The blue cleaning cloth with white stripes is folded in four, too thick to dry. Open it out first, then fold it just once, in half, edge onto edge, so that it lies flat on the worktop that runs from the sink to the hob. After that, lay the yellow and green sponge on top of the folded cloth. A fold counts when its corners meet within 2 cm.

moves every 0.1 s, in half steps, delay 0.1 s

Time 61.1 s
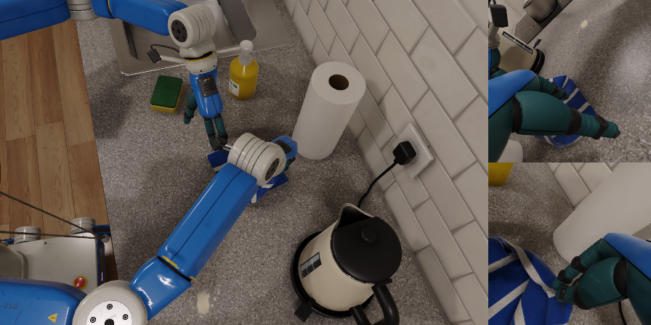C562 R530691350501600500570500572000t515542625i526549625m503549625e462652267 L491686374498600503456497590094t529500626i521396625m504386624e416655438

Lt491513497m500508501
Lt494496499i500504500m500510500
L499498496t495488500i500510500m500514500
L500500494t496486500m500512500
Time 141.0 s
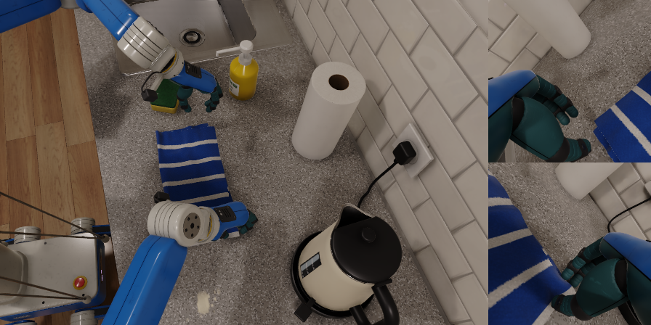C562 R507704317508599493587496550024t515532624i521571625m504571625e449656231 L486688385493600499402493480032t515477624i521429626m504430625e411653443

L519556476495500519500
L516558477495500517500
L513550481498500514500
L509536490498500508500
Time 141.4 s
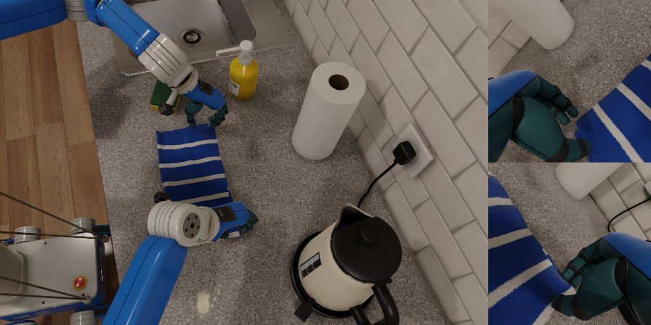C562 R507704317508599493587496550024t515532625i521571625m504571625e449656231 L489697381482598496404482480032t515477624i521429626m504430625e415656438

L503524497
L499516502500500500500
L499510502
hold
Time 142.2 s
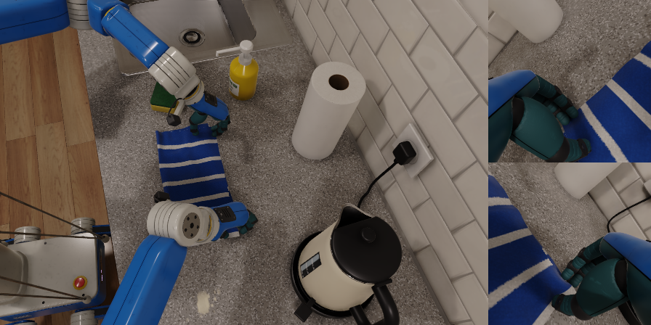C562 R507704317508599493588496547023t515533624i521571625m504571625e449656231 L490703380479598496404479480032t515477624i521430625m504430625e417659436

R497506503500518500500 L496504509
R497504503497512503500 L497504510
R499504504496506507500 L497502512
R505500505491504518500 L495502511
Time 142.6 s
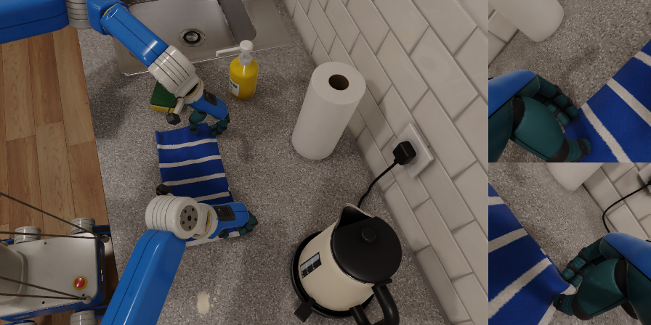C562 R506705317505599491592499539022t515534624i521571625m504571625e451656234 L489704381479598496404478480031t515477624i522431625m504430625e416659437

R505496503486502529500 L495502511i499497501m500499501
R503496503488500528500 L495502511
R499498502493500517500 L496504509
hold
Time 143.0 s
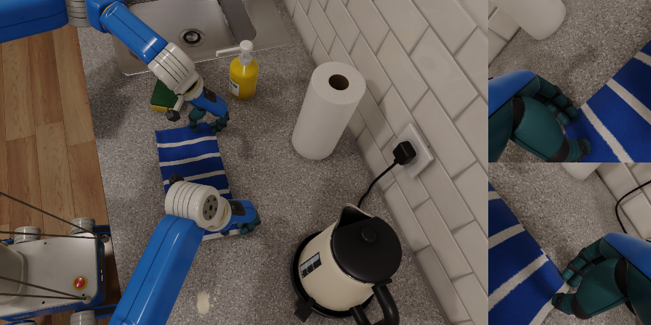C562 R507704318489598485591516538022t516534624i520570625m504571625e454654239 L489703383479598495404478480032t515477624i521430625m504430625e415659438

R498500499 L497504503i500497501
L497504503m500499500
hold
Lm500499500
R500496500 L497500503m500499500
R500490500501504498500 L497494503501500498500
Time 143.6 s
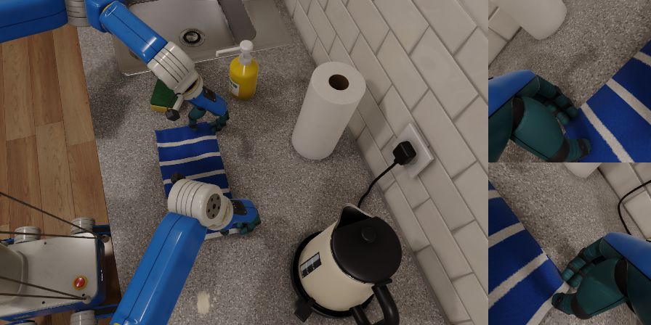C562 R507704318489598484591517538022t516534624i521570625m504571625e454654240 L489703383479598496404479480032t515477624i521430626m504429625e415659438

R500480500505508495500 L495484503502500494500i500497500
R498470499508510492500 L496474501503498488500
R493462494511514490500 L491462502504500485500i500501500m500501500e490482516
R490456489511516489500 L488454507505500483500i500502500
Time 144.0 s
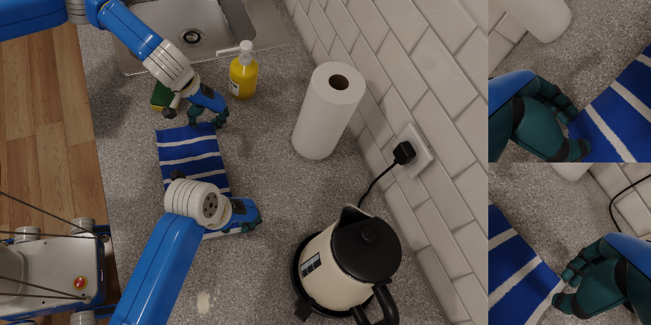C562 R507699318492599490594511532022t516534624i521571625m504571625e453652237 L489699384486599497403486480034t515477624i521427626m504429625e413657441

R486452482511516489500 L485450517503500482500
R484448475511514490500 L483446525503500482500
R484450473510512492500 L481452526504500486500
R485460477508510494500 L484460521503500490500
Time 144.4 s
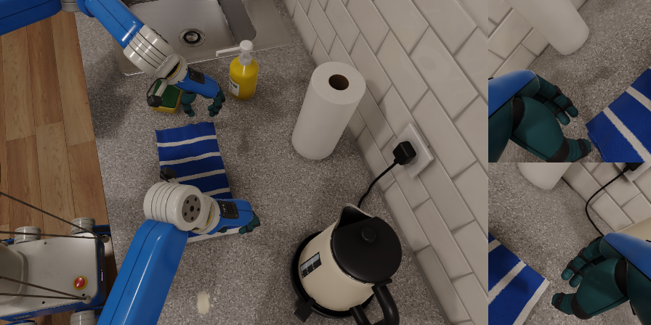C562 R505689314499600498597502523022t516534624i521571625m504571625e450649231 L486690388498600500402498480033t515477624i521429626m504429625e408653446

R489474487e491498485 L488474513502500494500
hold
R498496499500502500500
L500498500
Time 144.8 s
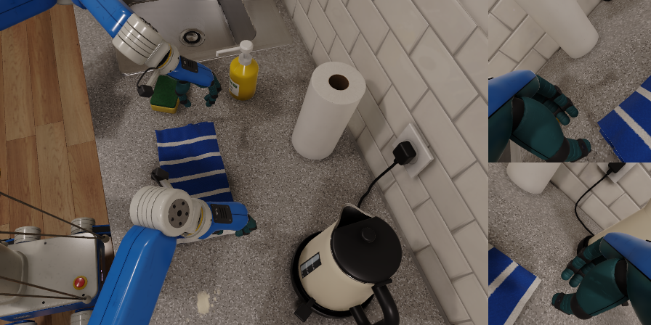C562 R504686312500600500598500520022t516534624i521571625m504571625e449649229 L485687390500600500402500480033t515477624i521429626m504429625e406652448

R498498499500500500500
R497496497 Lt500506500i500495500m500494500
R491492494 L491496504501502498500t500518500i500483500m500484500
R485486488 L483494510501506498500t500521500i500480499m500483500
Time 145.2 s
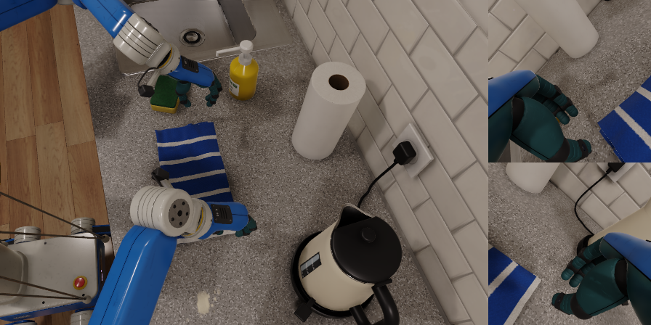C562 R503686311500600500598500520022t516534624i521571625m504571625e449648228 L485686390500600500402500480046t515483625i521422626m504423626e405652448

R475476477 L472492520501512498500t500515500m500485500
R465466468 L462490527499516496500
R457458460 L452488535500520494500i500498500
R450454456 L447488538500522494500
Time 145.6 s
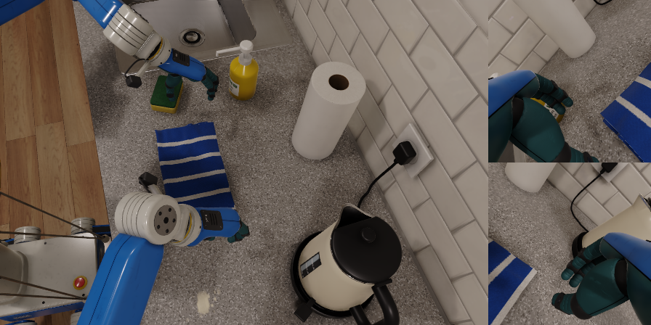C562 R499682307500600500598500520022t516534624i521571625m504571625e446646224 L480685394503600500401503488075t515498625i521408625m504408626e399650452

R448452455 L444486539500524494500
R450454454 L446488540500524494500e408458534
R455458457 L451488539501522496500
R461462461 L456490534501518496500
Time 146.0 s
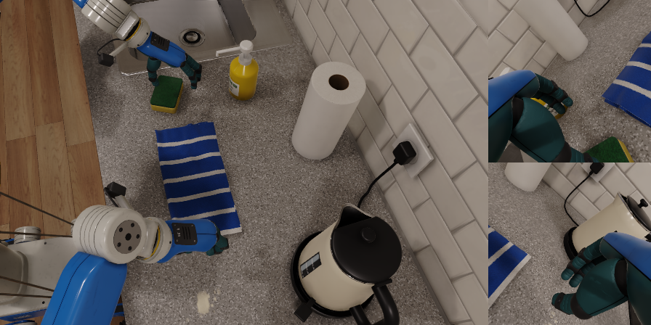C562 R488672297501600500598499520022t516534624i521571625m504571625e435637213 L468683403507600500400507507075t515498625i521408625m504408626e377642461

R470470471 L467490522499514498500
R480480480 L477494515499510498500
R490490491 L490496508
hold
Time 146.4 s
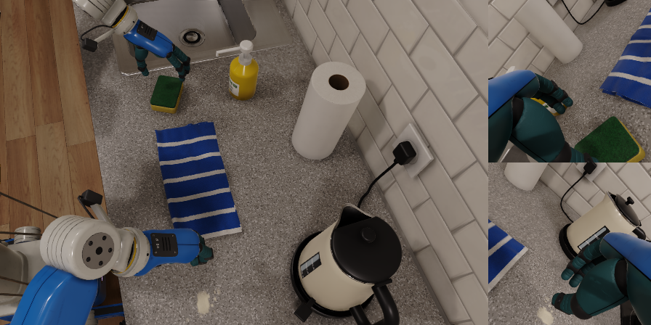C562 R483668293501600500598499520022t516534624i521571625m504571625e431633209 L463682407509600499401509514075t515498625i521408625m504408626e369637462

R498498499
hold
hold
L496516499
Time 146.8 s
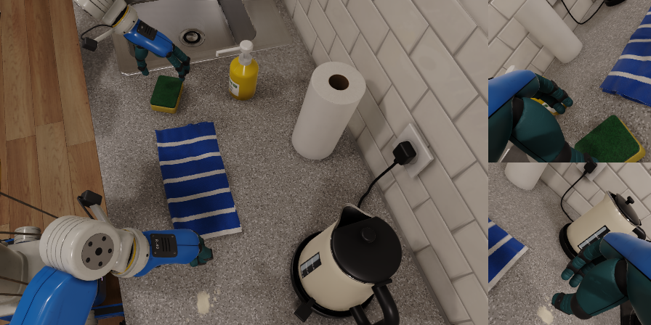C562 R483668292500600500598500520022t516534624i521571625m504571625e430633209 L464682407509600499401509514075t515498625i521408625m504408626e368636462

L496538499
L496558499
L496564501
L496560499
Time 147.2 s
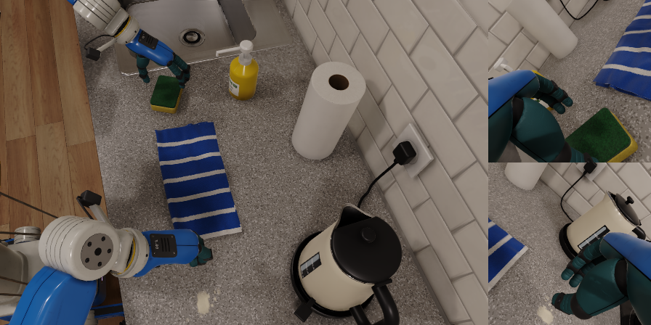C562 R483668292500600500598500520022t516534624i521571625m504571625e430633209 L463692407509600498401509514075t515498625i521408625m504408626e368641462

L496552499
L498538499
L498528499
L498514499
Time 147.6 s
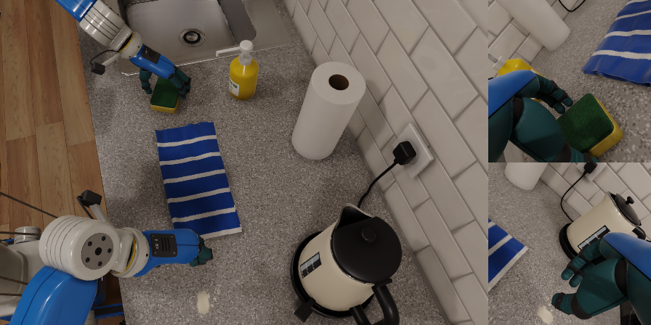C562 R483668292500600500598500520022t516534624i521571625m504571625e430633209 L463702407509600498401509514075t515498625i521408625m504408626e369646462

hold
hold
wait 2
Lt500495500i500507500m500506500
Lt500489500i500513500m500512500
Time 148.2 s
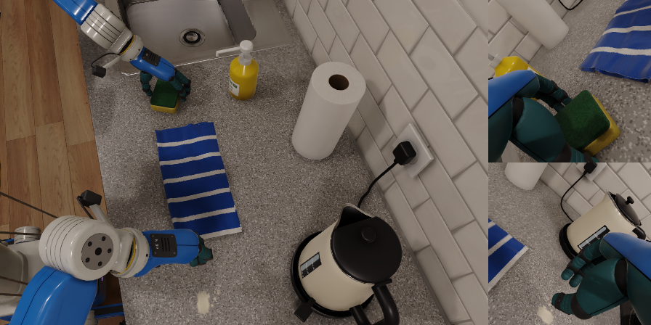C562 R483668292500600500598500520022t516534624i521571625m504571625e430633209 L463702407509600499401509514073t515497625i521409625m504409626e369647462

Lt500489500i500513500m500512500
Lt500490500i500505500m500505500
Lt500497500i500504500m500505500
Lt500497500
Lt500497499
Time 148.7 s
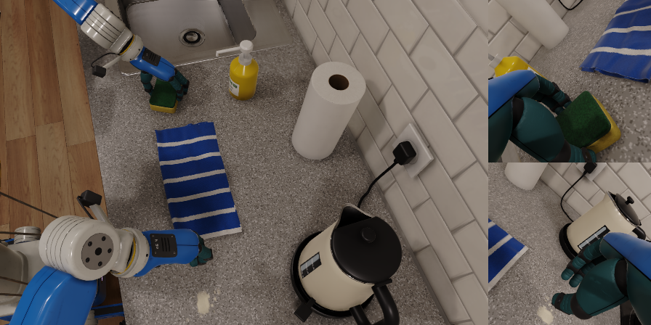C562 R483668292500600500598500520022t516534624i521571625m504571625e430633209 L463702407509600499401509514055t515490625i521420625m504420626e369647462

Lt500496500
Lt500495500
Lt500499500i500501500
Lt500494500i500504500m500503499
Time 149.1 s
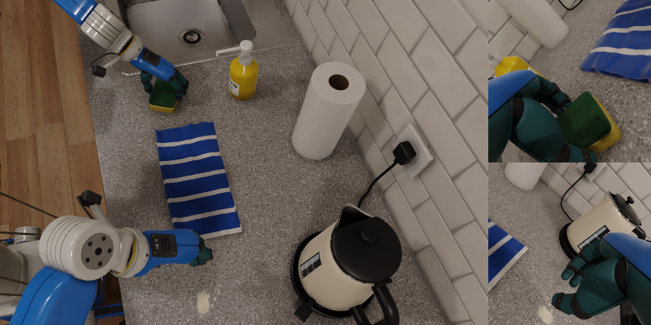C562 R483668292500600500598500520022t516534624i521571625m504571625e430633209 L463702407509600499401509514054t515490625i521420625m504421626e369647462

Lt501488499i500507499m500505498
L498494499t501485499i500509499m500506499
L499480496t501486498i500508499m500506499
L502460492t500488498i500508499m500506499
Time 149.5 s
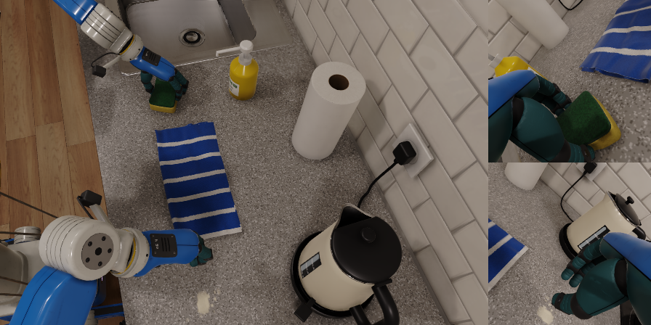C562 R483668293500600500598500520022t516534624i521571625m504571625e430633209 L463701407509600498401509514044t516484624i521425625m504424625e369646462

L504440486t500492499i500506499
L505430481t500495500i500504500m500504500
L507438473t500497500i500503500
L511454468t500497500i500502500
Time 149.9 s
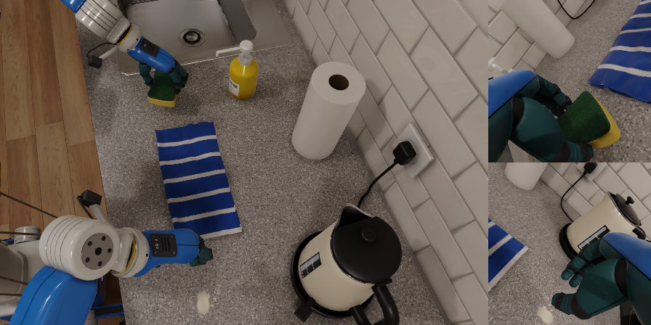C562 R483668292500600500598500520022t516534624i521571625m504571625e430633209 L464689403509600499401509514043t515484624i521425625m504425625e372643462

L517474453500496500500t500497500
L524484440500490500500t500497500i500502500
L529490421500486500500t500497500m500502500
L534490412500482500500i500502500e612538453
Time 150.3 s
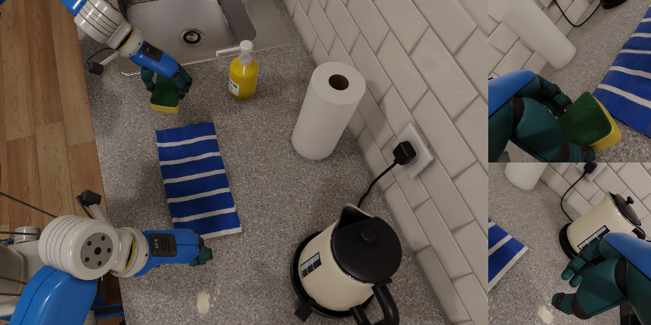C562 R483668293500600500598500520022t516534624i521571625m504571625e430633209 L468686394509600499401509510046t515486625i521425625m504426626e381647460

L535492406500480500500i500502500e617532440
L536494404500478500500t500496500e619526426
L536502402502478501500
L540510397501478498500
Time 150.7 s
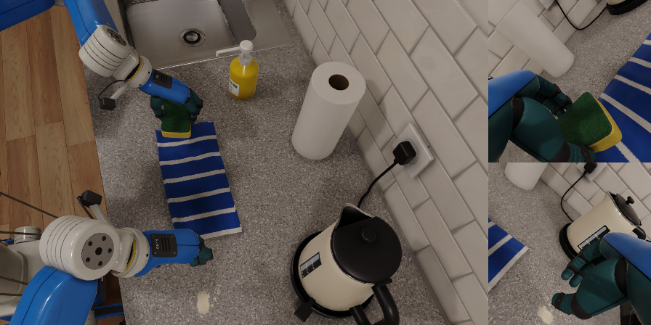C562 R483668292500600500598500520022t516534624i521571625m504571625e430632209 L476685375508600500400508495048t515487625i521424626m504425626e404654449

L541524393501480498500
L538534394501482498500
L531538415500488500500
L519538443500492500500
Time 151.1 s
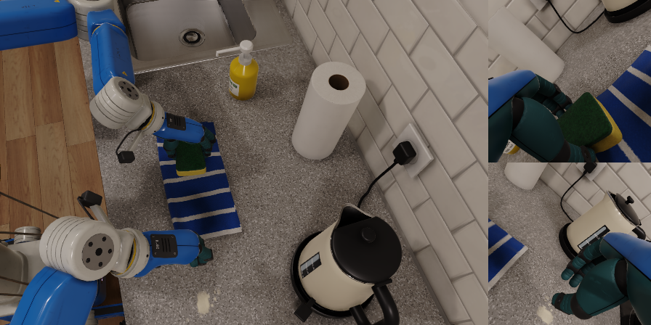C562 R483668292500600500598500520022t516534624i521571625m504571625e430632209 L485692352508600502402508481048t515488625i521424626m504425626e426661424

L509536473e511516474
L500534492e500512492
L498530501
L497522503
